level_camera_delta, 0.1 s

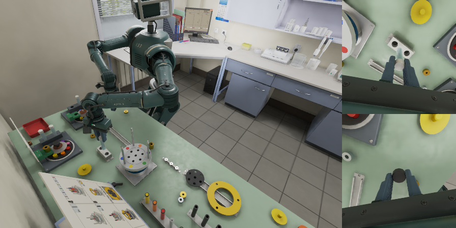R -318 674 860, 0 100 -1, 11 1 99, 28. L -285 617 544, 0 100 -1, -96 0 29, 18. Base. Camera 739, 4 63 77, 100 -7 0

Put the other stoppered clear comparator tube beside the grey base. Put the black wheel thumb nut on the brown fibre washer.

R508485542500500500472 L466488536500500500482 B500500500
